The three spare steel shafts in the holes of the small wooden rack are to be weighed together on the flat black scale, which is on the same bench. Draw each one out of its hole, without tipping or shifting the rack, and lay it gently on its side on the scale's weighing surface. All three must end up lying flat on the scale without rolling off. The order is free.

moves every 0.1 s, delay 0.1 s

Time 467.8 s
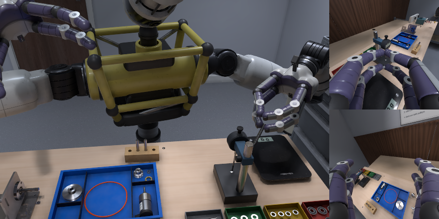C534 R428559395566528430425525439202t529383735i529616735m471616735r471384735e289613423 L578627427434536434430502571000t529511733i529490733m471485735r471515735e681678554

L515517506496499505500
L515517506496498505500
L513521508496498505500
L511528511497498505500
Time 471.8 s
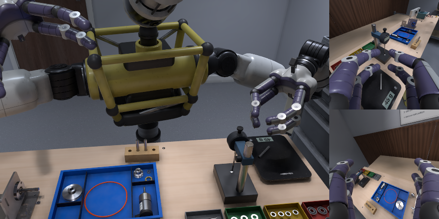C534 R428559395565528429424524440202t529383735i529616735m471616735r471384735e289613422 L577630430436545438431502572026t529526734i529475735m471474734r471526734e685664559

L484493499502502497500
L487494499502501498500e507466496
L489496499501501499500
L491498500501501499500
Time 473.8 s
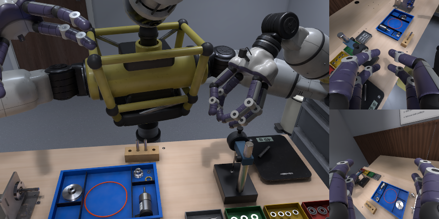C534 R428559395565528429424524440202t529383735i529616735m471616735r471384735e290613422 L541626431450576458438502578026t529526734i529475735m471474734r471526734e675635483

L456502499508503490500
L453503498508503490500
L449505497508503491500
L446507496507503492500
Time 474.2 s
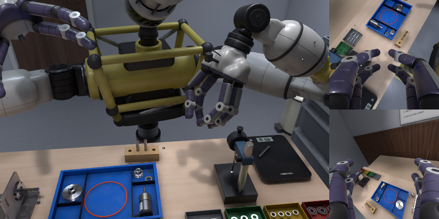C534 R428559395565528429424524440202t529383735i529616735m471616735r471384735e290612422 L522628430461587471441500581026t529526734i529475735m471474734r471526734e654619455

L445508496504502496500
L445507496
L448508496
L448509495498500502500
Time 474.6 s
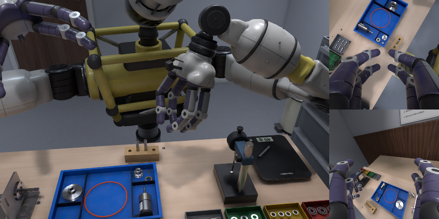C534 R428559395565528429424524440202t529383735i529616735m471616735r471384735e290613422 L499632429466591476442500581026t529526734i529475735m471474734r471526734e631611438

L448509495
L450509497
L457509499
L464509500
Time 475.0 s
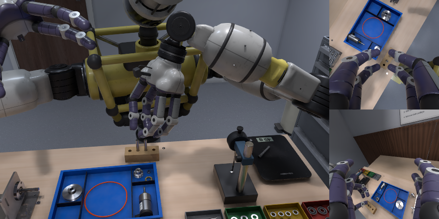C534 R428559395565528429424524440202t529383735i529616735m471616735r471384735e290613422 L477637427467591475442501581026t529526734i529475735m471474734r471526734e612607429

L474508500
L484506500499501503500
L493503500
hold
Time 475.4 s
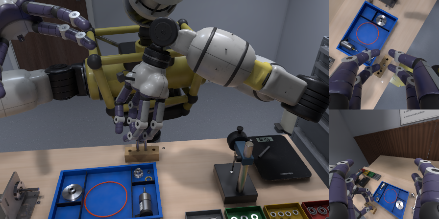C534 R428559395565528430424524439202t529383735i529616735m471616735r471384735e289613422 L469639427466591475442501582026t529526734i529475735m471474734r471526734e605607426

hold
hold
hold
hold
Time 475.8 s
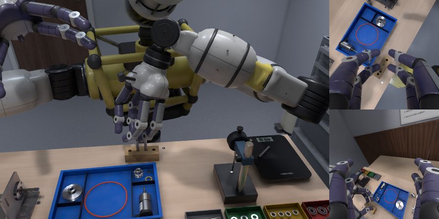C534 R428559395565528430424524439202t529383735i529616735m471616735r471384735e289613422 L469639427464590475442500582026t529526734i529475735m471474734r471526734e606608426

hold
hold
L500506499
L500513499t500496500i500503500m500504500r500496500
L500517500t500497499i500504499m500504499r500496499
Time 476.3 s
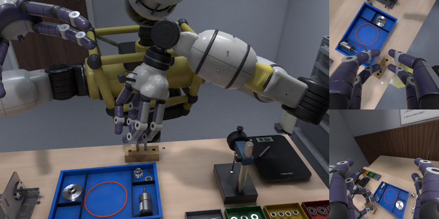C534 R428559395565528430424524439202t529383735i529616735m471616735r471384735e289613422 L469642427464590475442500582025t529525734i529475735m471475734r471525734e607610426

L500516500t500497500i500503500m500503500r500497500
L500512500t500498499i500503499m500503499r500497499
L500507500t500501500i500499500m500499500r500501500
L500503500t500498499i500504499m500503499r500496499
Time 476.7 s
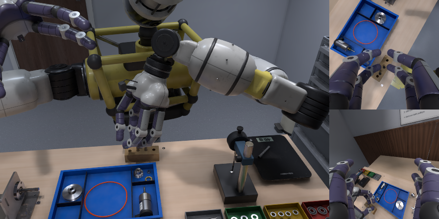C534 R428559395565528430424524439202t529383735i529616735m471616735r471384735e289613422 L469647427464590475442500582018t529522734i529478734m471478734r471522734e607613426

Lt500502501i500499501m500498501r500501501
Lt500498499i500503499m500503499r500497499
Lt500498501i500503501m500502501r500498501
Lt500496501m500503501r500496501
Li500503501m500503501r500497501
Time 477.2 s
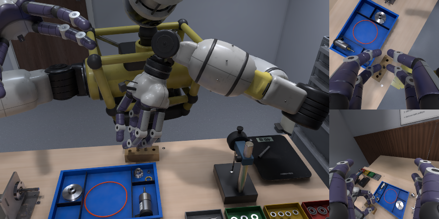C534 R428559395565528430424524439202t529383735i529616735m471616735r471384735e289613422 L469647427464590475442500582014t529521734i529481734m471480734r471520734e607613426

Lt500495500i500505500m500505500r500495500
Lt500494500i500505500m500505500r500494500
Li500505500m500505500
Lt500495500i500505500m500500499r500500499
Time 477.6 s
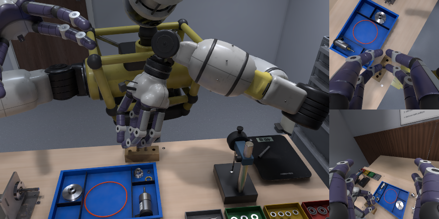C534 R428559395565528430424524439202t529383735i529616735m471616735r471384735e289613422 L469647427464590475442500582003t529514735i529486735m471483735r471516735e607613426

Lt500499500i500501500m500503499r500497499
Lt500497498i500504498m500507497r500492497
Lt500495497i500508496m500511496r500488496
Lt500494497i500510495m500513495r500487495
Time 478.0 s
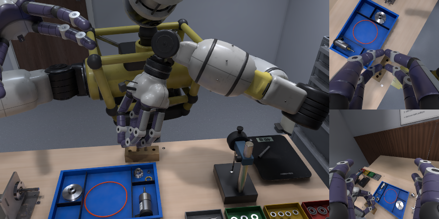C534 R428559395565528430424524439202t529383735i529616735m471616735r471384735e289613422 L469647427464590475442500582000t529511734i529489734m471483735r471515735e607613426

hold
L500499500
L500494500
L500487500i500508497
L500478500
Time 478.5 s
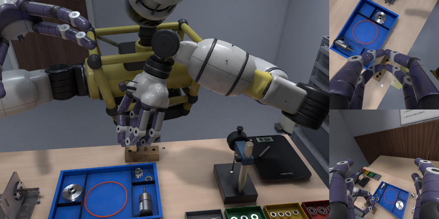C534 R428559395565528430424524439202t529383735i529616735m471616735r471384735e289613422 L469646427464590475442500582000t529511734i529490733m471484735r471514735e607612426

L502472499
L512472493
L525476487
L540483486
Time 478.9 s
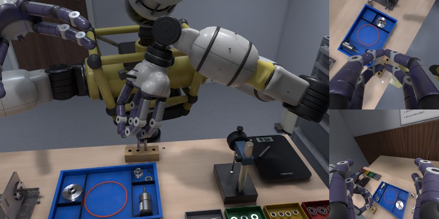C534 R428559395565528430424524439202t529383735i529616735m471616735r471384735e289613423 L473635425464590475442500582000t529511734i529490734m471484735r471514735e611606428

L548489490
L553493496
L554494502
L553494506
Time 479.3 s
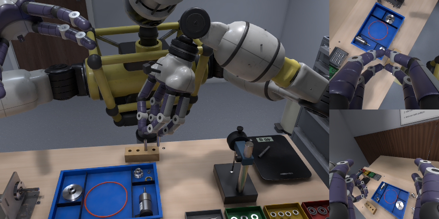C534 R428559395566527430425524439202t529383735i529616735m471616735r471384735e289613423 L493630422463589475443500582000t529511734i529490734m471484735r471514735e630612437

L554494508500499500500
L554495510498499502500
L554496511496498504500
L551497510494497506500
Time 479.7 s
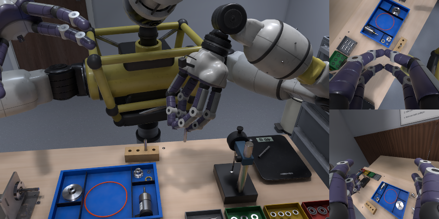C534 R428559395566527430425525439202t529383735i529616735m471616735r471384735e289613423 L516627426459587471442500582000t529511734i529490734m471484735r471514735e652620453

L550497509493497508500e555530559
L548499507492497509500
L546500505492497510500
L542501504493497509500
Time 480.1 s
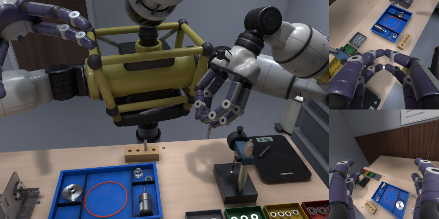C534 R428559395566527430425525439202t529383735i529616735m471616735r471384735e289614423 L537625429450576458438502579000t529511734i529490734m471484735r471514735e674635481

L537502502494498508500
L531503500495498506500
L529504499495498506500
L527503499495498506500e516513564
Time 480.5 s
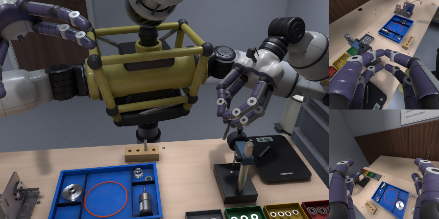C534 R428559395566527430425525439202t529383735i529616735m471616735r471384735e289614423 L552625429442565450436502577000t529511734i529490734m471484735r471514735e685647510

L523503499496498505500e514501563
L519504499496498504500e511493562
L519505499496498504500e509487565
L519504500496499505500e505480566
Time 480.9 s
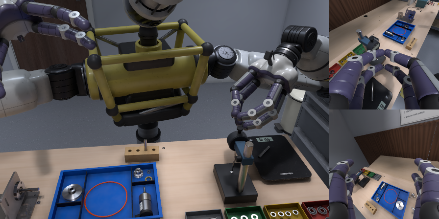C534 R428559395566527430425525439202t529383735i529616735m471616735r471384735e289613423 L561626428439557445434502575000t529511734i529490734m471484735r471514735e690646536

L519503499496499505500e503470572
L518504499496498504500e499461569
L516504499496498504500e494458562
L513505500497499504500e492451558
